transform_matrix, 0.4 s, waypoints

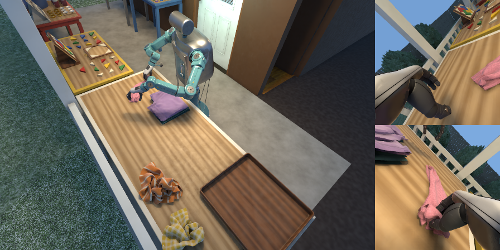R 448 -47 827, 2 1 -100, 96 27 2, 5, tips 15 37 126, 21 59 125, 4 54 127. L 654 269 932, 19 -8 -98, -90 39 -20, 54, tips 15 -12 125, 21 -81 125, 4 -81 125. Base. Camera 820 1421 1970, -31 -56 -77, -90 44 4
right matrix: -0.269 0.963 0.019 0.448 0.963 0.269 0.008 -0.047 0.003 0.020 -1.000 0.827; gripper: 0.005; thumb: 0.015 0.037 0.126; index: 0.021 0.059 0.125; middle: 0.004 0.054 0.127
left matrix: -0.402 -0.896 0.186 0.654 -0.916 0.394 -0.079 0.269 -0.002 -0.202 -0.979 0.932; gripper: 0.054; thumb: 0.015 -0.012 0.125; index: 0.021 -0.081 0.125; middle: 0.004 -0.081 0.125
base: 0.000 0.000 0.000

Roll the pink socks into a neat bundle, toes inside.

right matrix: -0.317 0.948 0.006 0.466 0.948 0.317 0.001 -0.045 -0.001 0.006 -1.000 0.877; gripper: 0.000; thumb: 0.017 0.058 0.118; index: 0.020 0.048 0.122; middle: 0.005 0.046 0.123
left matrix: -0.402 -0.896 0.186 0.654 -0.916 0.394 -0.079 0.269 -0.002 -0.203 -0.979 0.932; gripper: 0.055; index: 0.021 -0.082 0.125
